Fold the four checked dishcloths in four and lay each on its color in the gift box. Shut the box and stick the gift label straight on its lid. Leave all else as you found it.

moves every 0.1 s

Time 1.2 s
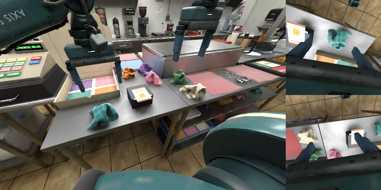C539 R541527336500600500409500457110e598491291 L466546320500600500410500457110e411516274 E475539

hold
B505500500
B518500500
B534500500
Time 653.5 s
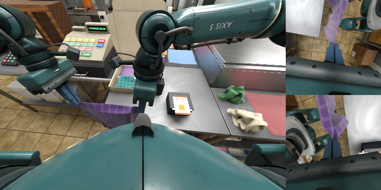C552 R498570289489597481510520597002e580513307 L444568295519596477490479403002e371533269 E500552

hold
hold
hold
hold
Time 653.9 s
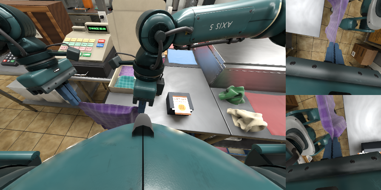C552 R498570289489597481510520597002e580513307 L444568295519596477490479403002e371533269 E500552

hold
hold
hold
hold
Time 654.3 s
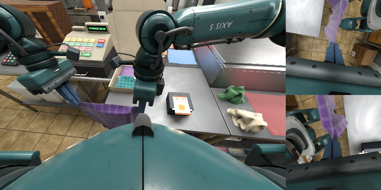C552 R498570289489597481510520597002e580513307 L444568295519596477490479403002e371533269 E500552

hold
hold
R501502504 L500502504e502496502
R501505508499500500500 L500505507499500500500
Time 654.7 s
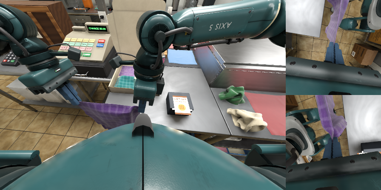C552 R498570289489597481510520597002e580514307 L444569295519595477490479403002e372532269 E500552

R502506510 L501506508
R501506510498501500500 L501505508499500500500
R501504511 L501503510499500501500
R501502513499500500500 L501502513498500501500
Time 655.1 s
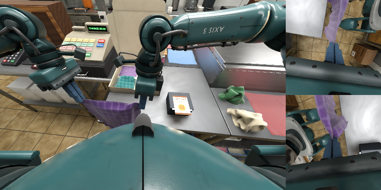C552 R499573295488597479510523597002e581517307 L445571300519595475490477403002e373533272 E500552

R501501514 L501503515
R501502513499500500500 L501503515499500500500
R501502513499500500500 L501502514
R502501514499500500500 L501502514499500500500
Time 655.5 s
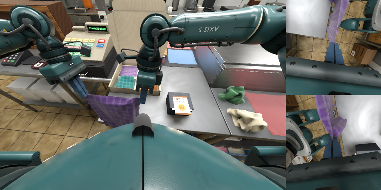C552 R499573300488597477510524597002e581518308 L445572306518595474490475404002e375533276 E500552

R502501515499500500500 L501502514
R501502515498500500500 L501502514499500500500
R501503514 L501503514
R502503514 L502504514
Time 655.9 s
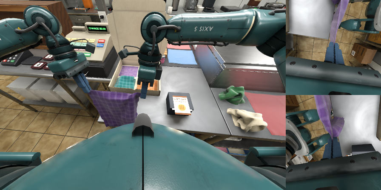C552 R500574307488596475510526596002e581520308 L446573312519594472490474404002e378534280 E500552

R502504513 L502504514
R501504513 L502504513
R501505513 L501504513
R501505513 L501504513
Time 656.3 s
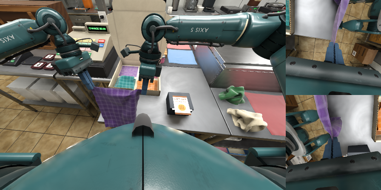C552 R501576313488596475510526596002e581522309 L447575318518594473490474404002e380534284 E500552

R501505514 L502504513
R501505514 L502504513
R501505513e497500501 L501504513
R502504513 L501504513
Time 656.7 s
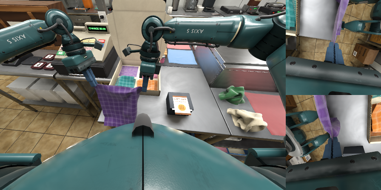C552 R501579319488596475510526596002e580523309 L447577324518594472490474404002e383535287 E500552

R502505513501500500500 L501506512501500500500
R502508512502500500500 L501508512
R501509511502500500500 L501509512502500500500
R501509511502500500500 L500509512502500500500
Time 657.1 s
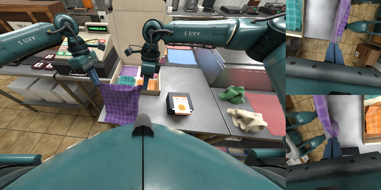C552 R502582324488597478510524597002e579525310 L448580329518595474490476403002e385536290 E500552

R501508511502500500500 L500508511502500500500
R501508511502500500500 L500509511502500500500
R501508511 L501509511502500500500
R501508511502500500500 L501509511502500500500e503499504
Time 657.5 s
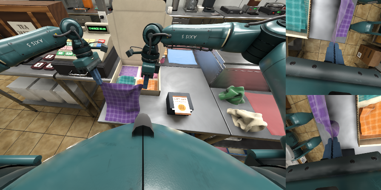C552 R502585329488597480510521597002e578527310 L448584334519595477490478403002e387538292 E500552

R501508511504500500500 L501509511504500500500
R502509511505500499500 L501508511505500499500
R502509510506500499500 L502508510506500499500
R501509511506500499500 L501509510506500499500
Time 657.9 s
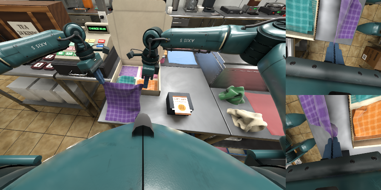C552 R503589333490599488510513599002e578528310 L449588339520597484489486402002e387538292 E500552

R501509511506501500500 L501509510506500499500
R501509510506500500500 L501508510506499500500
L501505506504499500500
hold
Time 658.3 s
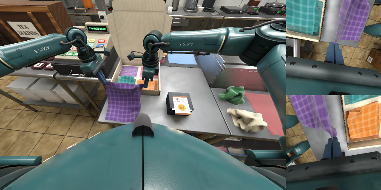C552 R503592336490599494510507599002e578528310 L449591342520597491490493401002e387539292 E500552

R500500500
hold
hold
R500494496500501499500 L499493496
R500488492500502497500 L499487493
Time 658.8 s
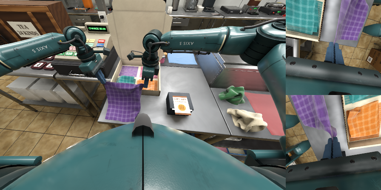C552 R503591335491599494511507599002e578528310 L449589341520597491490493401002e387539291 E500552

R499486491500503497500 L499484491
R499486491500502497500 L498485490
R500486491499502497500 L498486490
R500485491499502497500 L499485491
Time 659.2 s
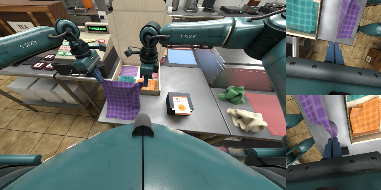C552 R503584331495600494514507599002e577523310 L448582337520597491490493401002e384537289 E500552

R500485491500502497500 L499485491
R500486491500502496500 L499485491
R499486491499502496500 L499485491
R499486490499502497500 L499485490
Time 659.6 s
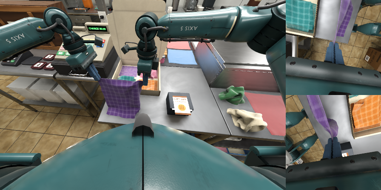C552 R503578328500600493518507598002e575519310 L448576333520597491490493401002e383534287 E500552

R499486489500503497500 L499486488
R499487487500503496500 L498487486
R499487486499503496500 L497487485501500500500
R499488485499503496500e495487497 L497488485
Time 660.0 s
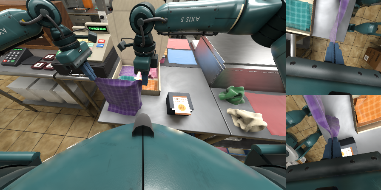C552 R502572322505600492522506597002e573515309 L447570327521598492490494401002e380533284 E500552

R499488485499503496500 L498488486
R500488486499503496500 L498487486
R500487486500503496500 L498487486
R500487485500503496500 L499488485500500500500
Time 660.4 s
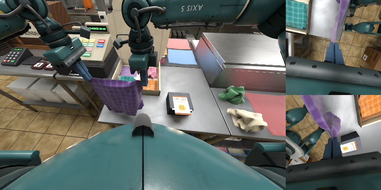C552 R502567315510599492527505596002e571509307 L447565320521598492490494401002e378531281 E500552

R500487485499503496500 L499487485
R500488485499503496500 L498487485
R500491484499503496500 L498491484500500500500
R499494482499502497500 L498495483
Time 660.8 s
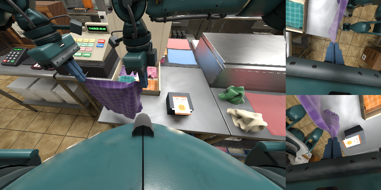C552 R502562308515598490531505595002e569505306 L446560313521598492490494401002e376530277 E500552

R499496481499502498500 L498497482e493497488
R499496482499502498500 L498497482e494495488
R499497481499502497500 L497497482e494497488
R499498481499502497500 L497496482e494501489
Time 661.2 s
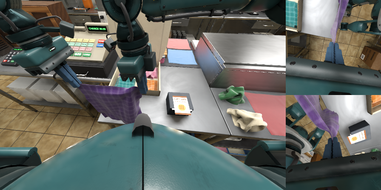C552 R501561300518598489534505594002e567503305 L445559306521598492490494401002e373528272 E500552

R499497481499502498500 L497496481e495500489
R500497483499501498500 L497497483
R500498489 L498498489
hold
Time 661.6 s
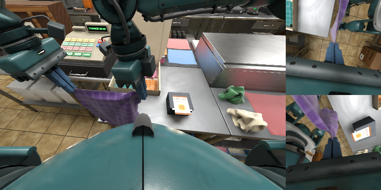C552 R500559295520597488535505594002e565501305 L445557300521597493490495401002e372528269 E500552

R501500500500501499500
hold
hold
hold
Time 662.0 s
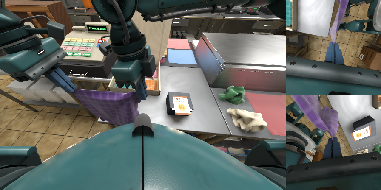C552 R500559294520597488536505593002e565501305 L445557300521597492490494401002e372528268 E500552

hold
hold
hold
hold
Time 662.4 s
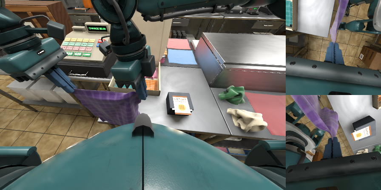C552 R500559294520597488536505593002e565501305 L445557300521597492490494401002e372528268 E500552

hold
hold
hold
hold
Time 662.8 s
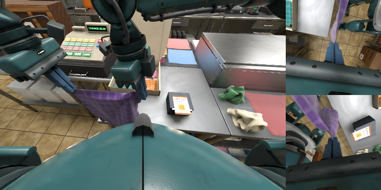C552 R500559294520597488536505593002e565501304 L445557300521597492490494401002e372528268 E500552

hold
hold
hold
hold
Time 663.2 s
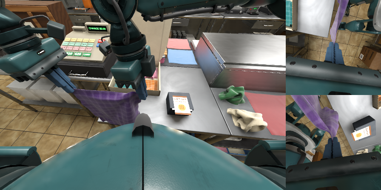C552 R500559294520597488536505593002e565501304 L445557300521597492490494401002e372528268 E500552

hold
hold
hold
hold
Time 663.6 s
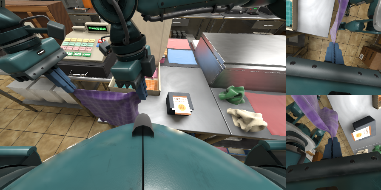C552 R500559294520597488536505593002e565501304 L445557300521597492490494401002e372528268 E500552

hold
hold
hold
hold
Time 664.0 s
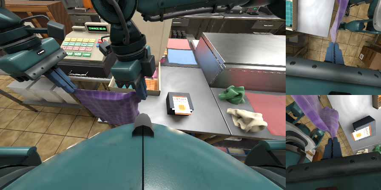C552 R500559294520597488536505593002e565501304 L445557300521597492490494401002e372528268 E500552

hold
hold
hold
hold
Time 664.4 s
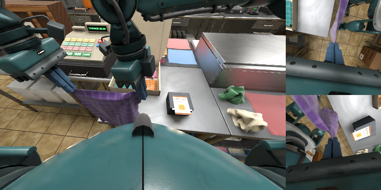C552 R500559294520597488536505593002e565501304 L445557300521597492490494401002e372528268 E500552

hold
hold
hold
hold
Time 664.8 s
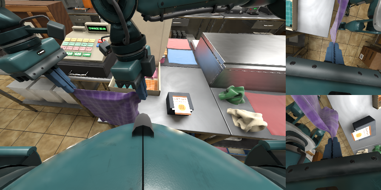C552 R500559294520597488536505593002e565501304 L445557300521597492490494401002e372528268 E500552

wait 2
R501501499
R501502495499500500500 L500501499499500501500
R501502490 L501502497497500501500
R502503488499500500500 L502502496496500501500
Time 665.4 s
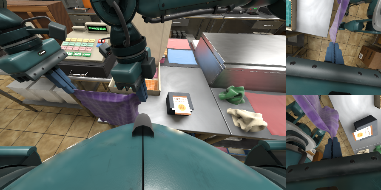C552 R500560292520597487535505593002e565501304 L445558299520597490490492401002e372528269 E500552

R502503488499500500500 L502502496496500501500
R502502487498500500500 L502502496496500501500
R502502487 L502502496495500500500
R502502487 L501502496495500500500
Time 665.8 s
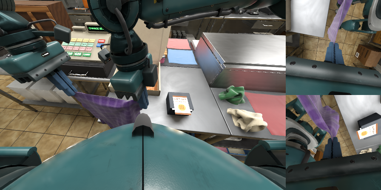C552 R501560287520597485535507593002e565501304 L446558297520597484490486401002e373528271 E500552

R502503488498500500500 L501503496496500501500
R502510492e500501501 L502509498
R502517497498500500500 L502516500498500500500
R502520499 L502520500
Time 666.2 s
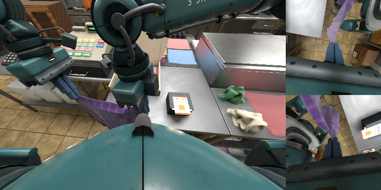C552 R502564283520597483535509593002e564501305 L447562296519596480490482402002e373529272 E500552

R503521499499500500500 L501521500
R503521499499500500500 L501520500
R503521499498500500500 L502520500499500501500
R503521500 L502520501
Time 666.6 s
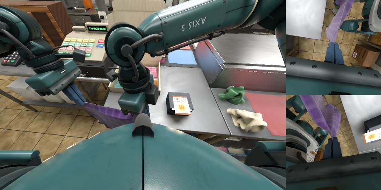C552 R503573283519596482535511593002e565506307 L448571296519596479490481402002e373532272 E500552

R503521501499500500500 L501520501
R502520500499500500500 L501520501499500500500
R501520500499500500500 L502521500
R502520500498500500500 L502521501
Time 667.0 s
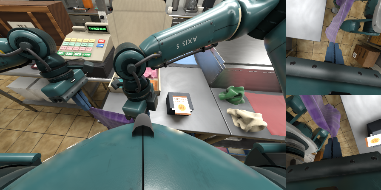C552 R503581283519596481535512593002e564511309 L449578296519596478490480403002e373535272 E500552

R502520501 L501519501
R500514505499499501500 L499512504499500500500
R498506511499498501500 L497505508
R498503514499498501500 L497503510499500500500
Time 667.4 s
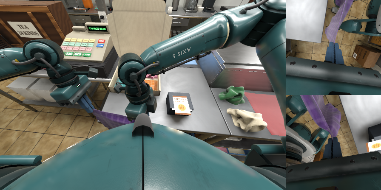C552 R503587286519596479534514593002e564515310 L449585297519595477490479403002e373537273 E500552

R498502515499498502500 L497503510499500501500
R498502516500498502500 L496502510499500501500
R498502515500498501500 L496501510
R498502514499498501500 L497501509499500500500
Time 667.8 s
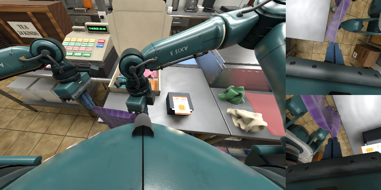C552 R502588291517596479531515594002e565517311 L447586301519595476490477403002e374538274 E500552

R499502514499498501500 L497502509
R499502514500498501500 L497502509499500500500
R498502513500498501500 L497501508
R499501508 L498501505
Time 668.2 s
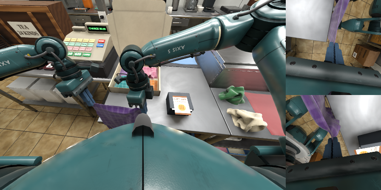C552 R501589298516596478528517595002e566518311 L446586305519595474490476403002e375538276 E500552

hold
hold
hold
R500500500
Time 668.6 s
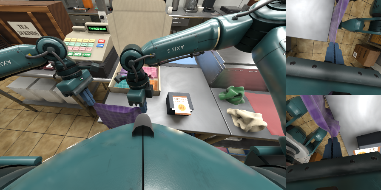C552 R501589299516596479527517595002e566519311 L446587306519595475490476403002e375538276 E500552

hold
hold
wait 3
R500501505499499501500 L500500506e502496504
R500501511 L500501511499500501500
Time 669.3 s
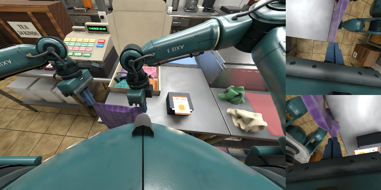C552 R501589299516596478527517595002e566519311 L446587307519595475490476403002e375538276 E500552

R501502513499499501500 L500502513
R501502513499498501500 L500503512499500500500
R500502513500498502500 L500502511
R500502513500498502500 L500501511
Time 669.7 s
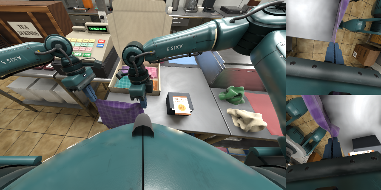C552 R501590305514596478524519595002e567521312 L446588312519594473490475404002e377538280 E500552

R500502513499498501500 L500501513
R500502513499498501500 L500502513
R500502513 L500502512499500500500
R500502513500499501500 L499502512
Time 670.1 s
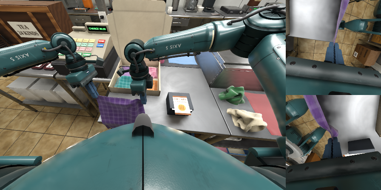C552 R501591311513596477521520596002e567522312 L446588317519594473490474404002e379539283 E500552

R501501513500499501500 L500501512
R501500513501498501500 L501500512501500500500
R501499513e500496499 L501500512502500500500
R501499513501499501500 L501500512502500500500
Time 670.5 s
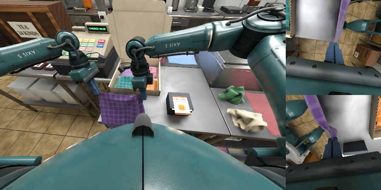C552 R502591317512597478519520596002e567522312 L447589323519595474490475404002e381539286 E500552

R501499514501499501500 L501499513
R502500514501499501500 L500499514502500500500
R501500513501499501500 L500500513
R501500513501499501500 L501501513
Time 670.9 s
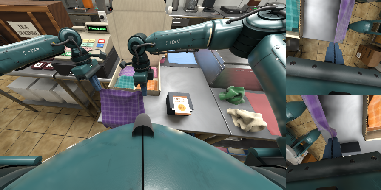C552 R502590322511597479517519597002e567523312 L447588328519595476490477403002e384539288 E500552

R501500513501498501500 L501500513501500500500
R502501513502498501500 L501500512502500500500
R502502513503498501500 L502501513504500500500
R502502514504498501500 L502503514506500500500
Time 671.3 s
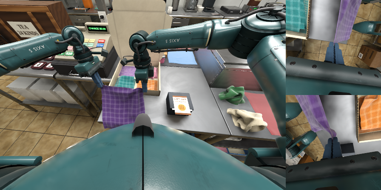C552 R503591328510598483514516598002e567523312 L448589334519596479490480402002e386539291 E500552

R502503515504498502500 L502504515506500500500
R503503515505498502500 L502503514506500499500e502498502
R503504514505498501500 L502503514506500499500e501498501
R503504513505498501500 L501504512506499500500e501500501
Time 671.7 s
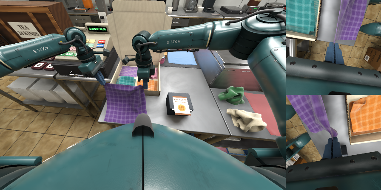C552 R504593335508599490511509599002e568524312 L449591340520597487489489401002e387539292 E500552

R502503508 L501503508504499500500e500502500
R501500504 Le500500500
hold
hold
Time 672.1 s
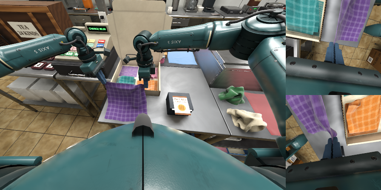C552 R504593337507599492510507599002e568524312 L449591342520597491490493401002e387539292 E500552

hold
hold
R500503498503500500500 L499503498503500500500
R501506496506500500500 L500506495506500500500
R502507496507500500500 L501508493507500499500
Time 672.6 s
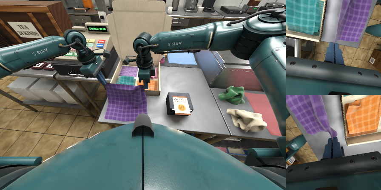C552 R504594336507600497510503599002e569524312 L449592341521598495490497401002e385540290 E500552

R501507496507500500500 L501507493507500499500
R501507496507500499500 L500507494507500499500
R501507496507500499500 L500507494507500499500
R501507496507500500500 L501508493506500500500
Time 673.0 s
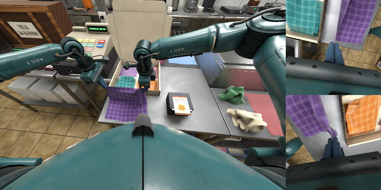C552 R505597334508599507510492599002e570523311 L449596339522597506490508401002e381541285 E500552

R502506496507500500500 L501508493506500500500
R501506494506500500500 L501507492506500499500
R500507491505500500500 L500507490505500499500
R500507490504499501500 L499507489505500500500
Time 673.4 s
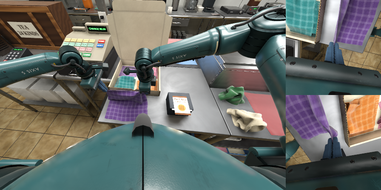C552 R505600332508598516510483598002e571522311 L450599335523596514490516402002e378543281 E500552

R500506490504499501500 L499507490505500500500
R500506489505500500500 L499506490505500500500
R499506489505500500500 L499506490504500499500
R499506490505500501500 L500506490504500499500
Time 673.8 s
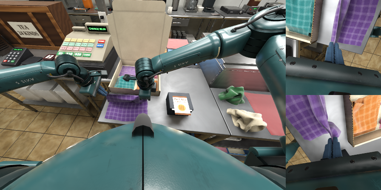C552 R505603327507597523510476597002e571522311 L450602330524595521490523403002e375544276 E500552

R500506490504500501500 L500506490505500500500
R500506490504500500500 L500506490505500500500
R500507490505500500500e493497500 L499507489504500500500
R500507490505499500500e493497500 L499508490504500499500
